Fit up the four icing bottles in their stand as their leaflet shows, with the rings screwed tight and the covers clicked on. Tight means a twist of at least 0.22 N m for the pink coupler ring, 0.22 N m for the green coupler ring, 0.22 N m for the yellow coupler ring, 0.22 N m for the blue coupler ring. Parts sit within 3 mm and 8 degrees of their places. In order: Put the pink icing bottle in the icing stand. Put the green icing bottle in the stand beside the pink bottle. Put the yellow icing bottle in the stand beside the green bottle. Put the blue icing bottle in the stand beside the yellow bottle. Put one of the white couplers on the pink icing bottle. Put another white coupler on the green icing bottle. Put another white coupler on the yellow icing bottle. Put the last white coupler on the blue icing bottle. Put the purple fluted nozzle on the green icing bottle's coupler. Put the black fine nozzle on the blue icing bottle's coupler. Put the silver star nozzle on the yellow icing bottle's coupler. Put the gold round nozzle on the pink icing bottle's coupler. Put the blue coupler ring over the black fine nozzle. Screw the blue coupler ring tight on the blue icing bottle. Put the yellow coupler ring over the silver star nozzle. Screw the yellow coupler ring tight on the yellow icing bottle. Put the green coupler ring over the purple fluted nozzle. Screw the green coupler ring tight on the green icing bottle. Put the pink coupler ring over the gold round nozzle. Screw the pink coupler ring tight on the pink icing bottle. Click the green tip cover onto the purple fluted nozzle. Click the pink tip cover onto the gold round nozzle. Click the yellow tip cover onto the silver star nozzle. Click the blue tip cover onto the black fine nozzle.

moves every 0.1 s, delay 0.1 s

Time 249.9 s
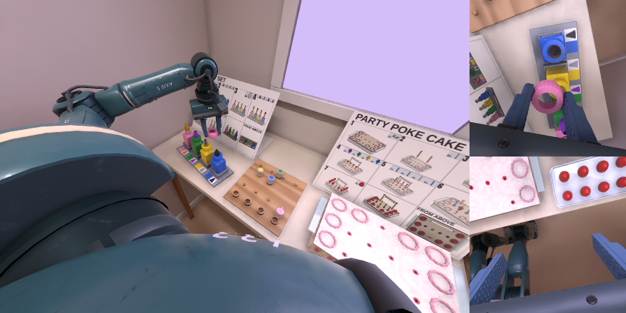C546 R610559229501600499579499438110e612532160 L474585368499600500412500452038e409544332 E538546

L470501528501462501500
L470503528500462500500
L470504528500462500500
L469504528500462500500
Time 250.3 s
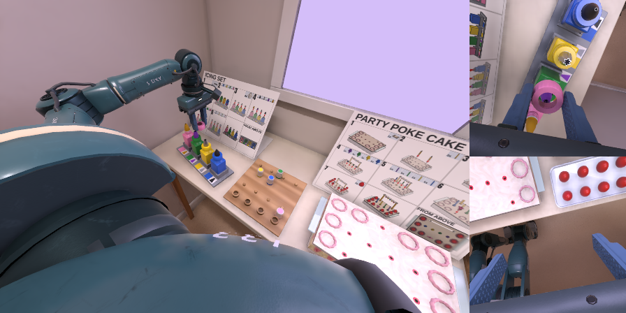C546 R610559229501600499579499438110e612532160 L461586380499600500454499411038e406542330 E538546

L468504527500462500500
L468505527501463501500
L471507526501466501500
L481511518500476500500
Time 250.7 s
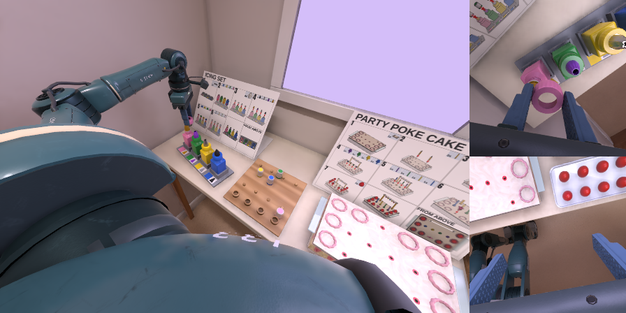C546 R610559229501600499579499438110e612532160 L447589392499600499509499400038e406542330 E538546

L491515509500488500500
L497516504501496501500
L499514501
L499509500500500500500
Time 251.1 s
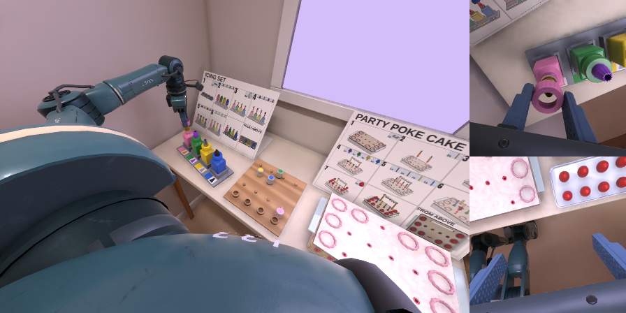C546 R610559229501600499579499438110e612532160 L444595395498600499520500402038e406543330 E538546

hold
hold
hold
L501500499
L502502498
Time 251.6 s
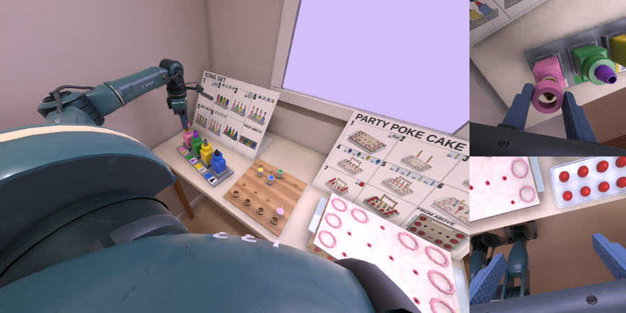C546 R610559229501600499579499438110e612532160 L444596395499600499520499402038e406543330 E538546

L503504498
L502505499
L500505500
L499504500
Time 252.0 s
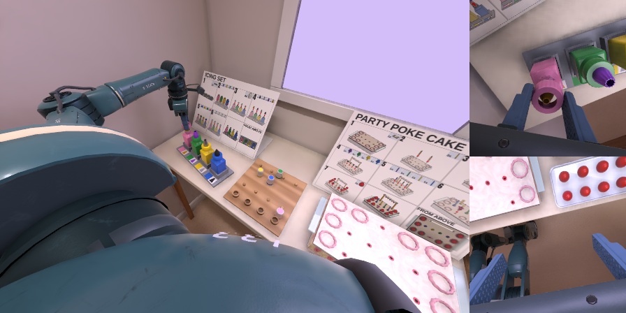C546 R610559229501600499579499438110e612532160 L445598394499600499520499402038e406544330 E538546

L500504500500496500500
L500504500500488500500
L501505500500483500500
L500505500500482500500
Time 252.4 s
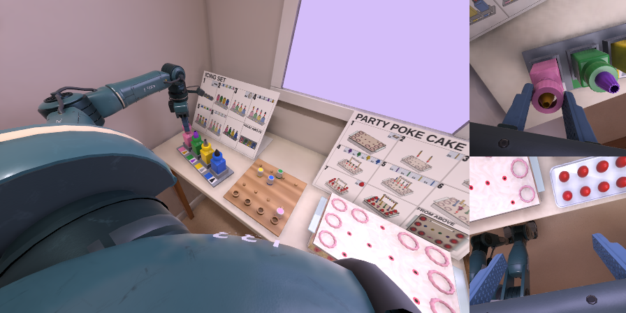C546 R610559229501600499579499438110e612532160 L445600394499600499532499405038e406544330 E538546

L500504500500482500500
L500504500500482500500
L500504500500486500500
L500505500
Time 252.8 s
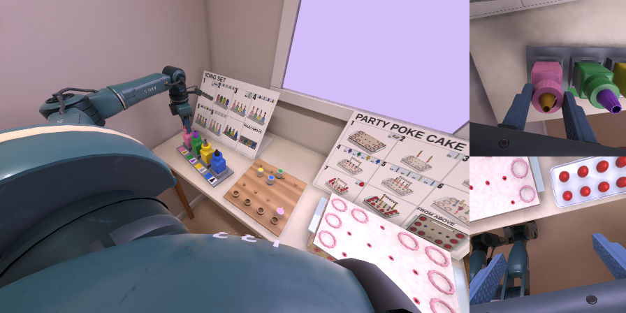C546 R610559229501600499579499438110e612532160 L445601394499600499556500417038e406545330 E538546

L500500500500501500500
hold
L500498500500500500500
hold
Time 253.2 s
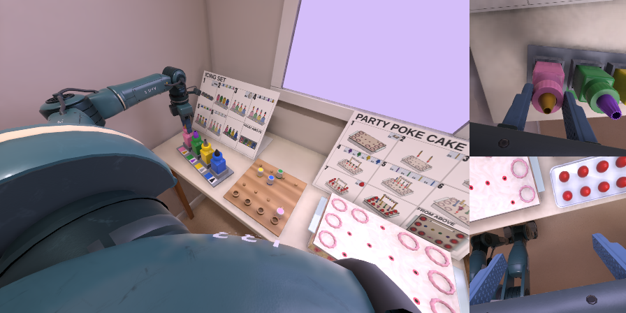C546 R610559229501600499579499438110e612532159 L445602394499600499557500418038e407545330 E538546

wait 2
L500499500500500500504
L500500500500499500500
L500501501500501500500
L500502501500518500500
